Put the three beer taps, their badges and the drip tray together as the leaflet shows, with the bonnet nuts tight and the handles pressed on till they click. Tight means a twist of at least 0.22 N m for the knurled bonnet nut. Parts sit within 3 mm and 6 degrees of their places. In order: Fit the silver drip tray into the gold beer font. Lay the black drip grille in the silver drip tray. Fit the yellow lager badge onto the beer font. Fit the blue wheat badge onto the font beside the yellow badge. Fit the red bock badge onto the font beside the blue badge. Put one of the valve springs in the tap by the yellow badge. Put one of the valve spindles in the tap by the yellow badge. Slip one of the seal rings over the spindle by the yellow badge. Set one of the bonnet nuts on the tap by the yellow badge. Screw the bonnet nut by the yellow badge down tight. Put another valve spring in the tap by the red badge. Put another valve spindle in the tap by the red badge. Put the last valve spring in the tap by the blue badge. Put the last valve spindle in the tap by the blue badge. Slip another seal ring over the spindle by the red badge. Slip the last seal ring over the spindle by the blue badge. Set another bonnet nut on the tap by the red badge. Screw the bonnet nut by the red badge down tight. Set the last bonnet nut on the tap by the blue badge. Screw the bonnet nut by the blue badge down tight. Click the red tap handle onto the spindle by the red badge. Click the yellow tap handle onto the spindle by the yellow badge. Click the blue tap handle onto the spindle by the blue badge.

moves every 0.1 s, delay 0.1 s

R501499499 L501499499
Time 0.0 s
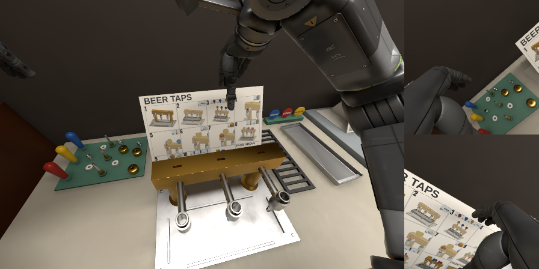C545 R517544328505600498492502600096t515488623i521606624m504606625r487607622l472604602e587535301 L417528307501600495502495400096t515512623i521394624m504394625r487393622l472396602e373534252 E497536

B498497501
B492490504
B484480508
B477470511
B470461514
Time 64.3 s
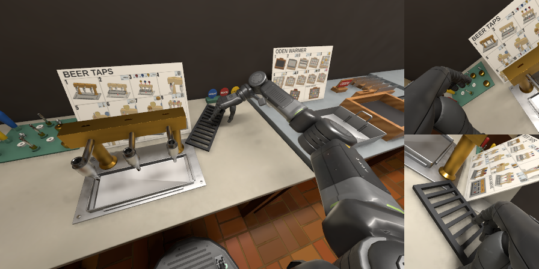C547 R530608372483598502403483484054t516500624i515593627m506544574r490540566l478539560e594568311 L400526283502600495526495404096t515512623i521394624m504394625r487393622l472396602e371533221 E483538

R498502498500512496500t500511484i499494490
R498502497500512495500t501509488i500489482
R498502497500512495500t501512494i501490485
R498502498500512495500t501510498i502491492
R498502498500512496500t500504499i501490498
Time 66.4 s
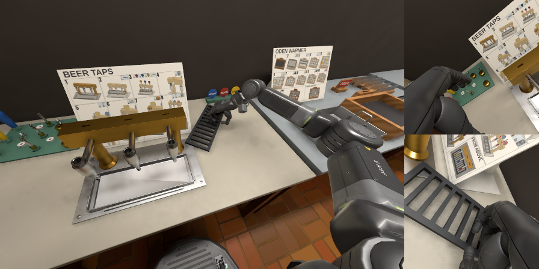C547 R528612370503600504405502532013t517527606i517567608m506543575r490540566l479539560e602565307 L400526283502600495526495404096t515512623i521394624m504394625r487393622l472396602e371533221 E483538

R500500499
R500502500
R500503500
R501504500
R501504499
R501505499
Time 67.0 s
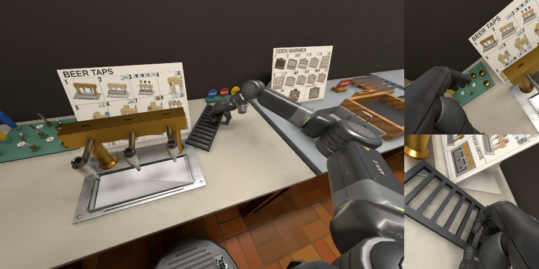C547 R528613370503600504405502532013t517527606i517567608m506543575r490540566l479539560e602565307 L400526283502600495526495404096t515512623i521394624m504394625r487393622l472396602e371533221 E483538

R501505499
R501505499
R501505499
R501505499
R501505499
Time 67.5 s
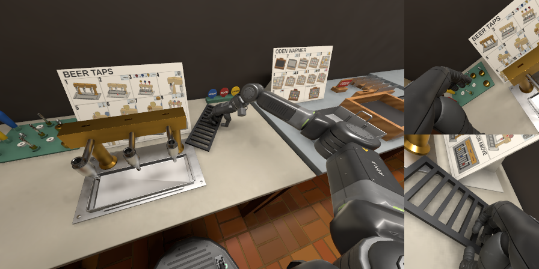C547 R529616370503600504405502532013t517527606i517567608m506543575r490540566l479539560e602566307 L400526283502600495526495404096t515512623i521394624m504394625r487393622l472396602e371533221 E483538

R500505499
R500505499
R500506499
R500505500
R500505500
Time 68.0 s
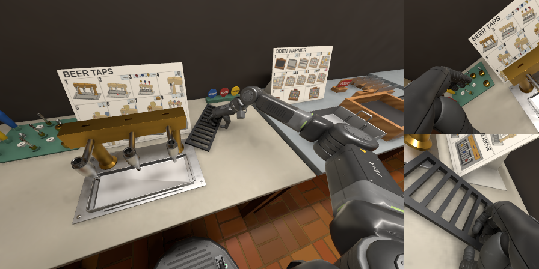C547 R529619370503600504405502532013t517527606i517567608m506543575r490540566l479539560e602568306 L400526283502600495526495404096t515512623i521394624m504394625r487393622l472396602e371533221 E483538

R500505500
R500505500
R500504500
R501503499
R500499499
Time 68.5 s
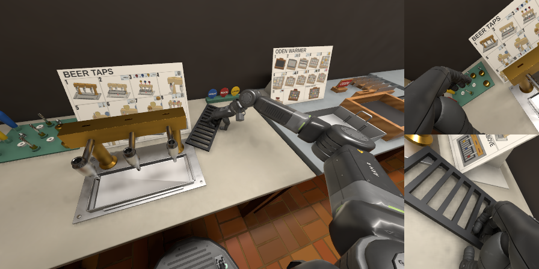C547 R529622370503600504405502532013t517527606i517566607m506543575r490540566l479539560e602569307 L400526283502600495526495404096t515512623i521394624m504394625r487393622l472396602e371533221 E483538

R501499499
hold
hold
hold
hold
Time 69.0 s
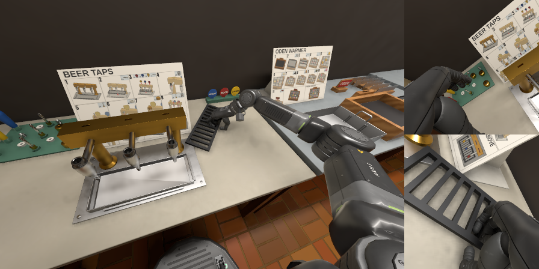C547 R529622370503600504405502532013t517527606i517566607m506543575r490540566l479539560e602569307 L400526284502600495526495404096t515512623i521394624m504394625r487393622l472396602e371533221 E483538

hold
Rt500501500i500499500
Rt500505500i500495500
hold
Ri500495500
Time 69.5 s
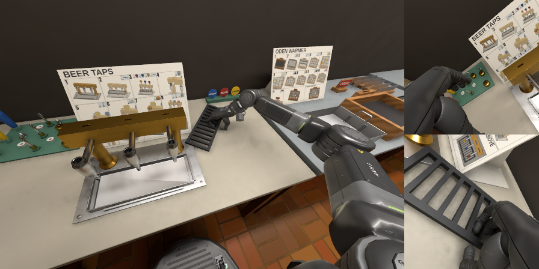C547 R529622370503600504405502532011t517529606i517565607m506543575r490540566l479539560e602569307 L400526283502600495526495404096t515512623i521394624m504394625r487393622l472396602e371533221 E483538

Ri500495500
Rt500501500
Rt500502500i500496500
Rt500503500i500500501
Rt500504500
Rt500501499i500498499m500500499
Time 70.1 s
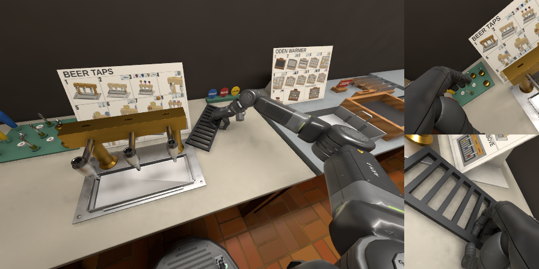C547 R529622370503600504405502532002t517534607i518559608m506543575r490540566l479539560e602569307 L400526283502600495526495404096t515512623i521394624m504394625r487393622l472396602e371533221 E483538

Rt501504497i501494497m500500497r500500497l500500498
Rt502507495i502491495
Rm500500497r500500497l501500497
Rt501508496i502491496m500500497r500500497
Rm500500497r500500497l501500498
R501500499m500500497r500500497l500500498
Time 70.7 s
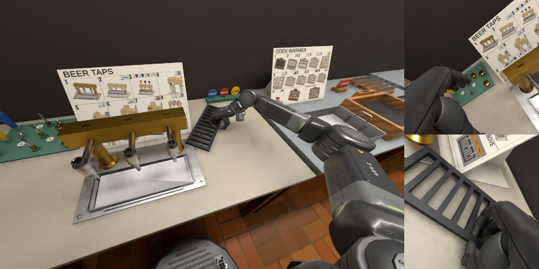C547 R529622370503600504405502532001t518535605i519557607m507544570r490540562l479539557e602569306 L400526283502600495526495404096t515512623i521394624m504394625r487393622l472396602e371533221 E483538

Rt500508497m500500497r500500497l500500498
hold
Ri500492496m500500497r500501497l500501498
hold
hold
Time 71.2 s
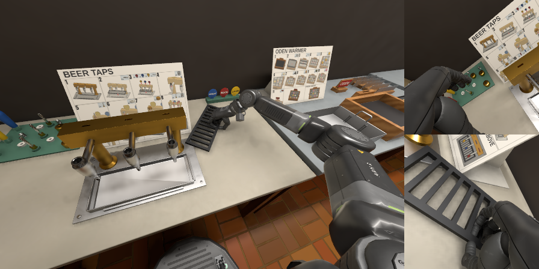C547 R529622370503600504405502532000t518535606i520556607m507544566r491540558l479540554e602569306 L400526283502600495526495404096t515512623i521394624m504394625r487393622l472396602e371533221 E483538

Rm500501498r499501499l500501498
R500500500
hold
Rr500502499
hold
hold
hold
R500499500
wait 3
R500498499 Le500498496
R500497499
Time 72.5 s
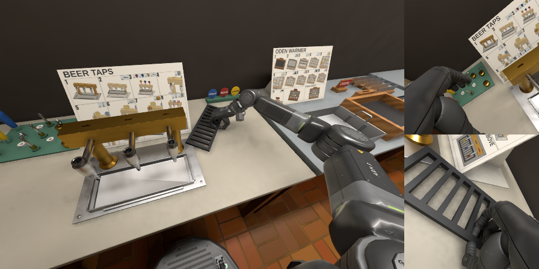C547 R529622370503600504405502532000t517535606i519556607m507545563r490543556l478541551e601569307 L400526284502600495526495404096t515512623i521394624m504394625r487393622l472396602e371533221 E483538

R500496499
R500494499
R500494499
R501494500
R501494500
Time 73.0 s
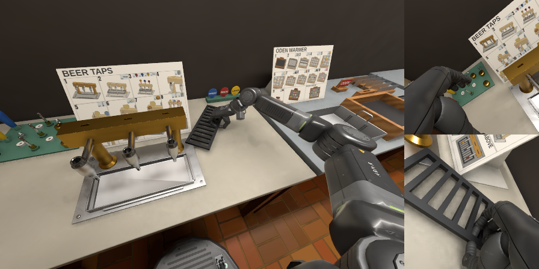C547 R529620370503600504405502532000t517535606i519557608m507545563r490543556l478541551e602568306 L400525283502600495526495404096t515512623i521394624m504394625r487393622l472396602e371532220 E483538

R501493500
R500493499
R500494499
R500495499
R500496499
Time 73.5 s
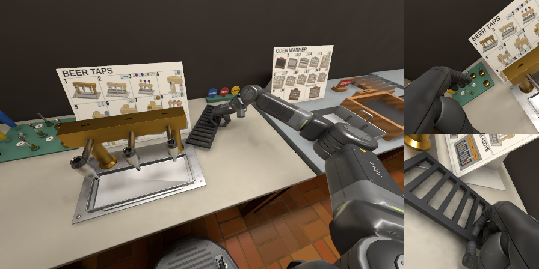C547 R529618370504600504405502532000t517536605i518557608m507545563r490543556l478541551e602568306 L400525283502600495526495404096t515512623i521394624m504394625r487393622l472396602e371532220 E483538

hold
hold
hold
hold
Ri502491494l500501500
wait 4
R501497499501500501500
R501497499501500503500t502506498
R501496499502500504500
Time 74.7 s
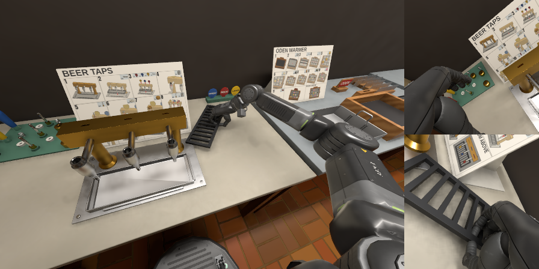C547 R529617370503600504405501532000t517536605i519557608m507545563r490543556l478542551e602567306 L400525283502600495526495404096t515512623i521394624m504394625r487393622l472396602e371532220 E483538

R501496499502500505500
R502495499502500506500
R502495499502500506500
R502495499503500506500i502490493
R502495499503500506500
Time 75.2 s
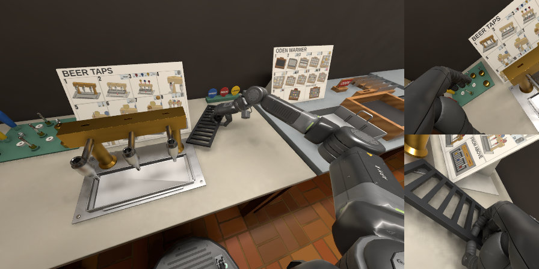C547 R529615370494600508406492532000t518536605i518557608m507545563r490543556l478542551e605568304 L400525283502600495526495404096t515512623i521394624m504394625r487393622l472396602e371532220 E483538

R502495498502500507500
R502495499502500507500
R502496499502500506500
R501496500502500505500t500506499
R501496499502500504500
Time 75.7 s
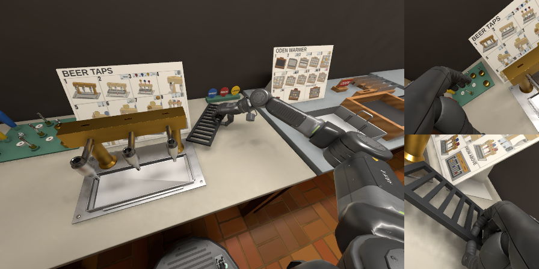C547 R529614370484598511407481531000t518536605i518557608m507545563r490543556l478542551e608570301 L400525283502600495526495404096t515512623i521394624m504394625r487393622l472396602e371532220 E483538

R501497499501500504500
hold
hold
hold
hold
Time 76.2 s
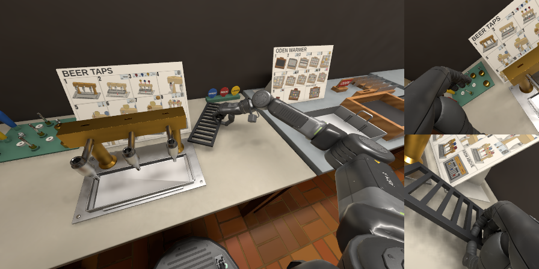C547 R529614370480597512408477531000t517536605i518557608m507545563r490543556l478542551e609571300 L400525283502600495526495404096t515512623i521394624m504394625r487393622l472396602e371532220 E483538

hold
Rt502505500i503489492
hold
hold
hold
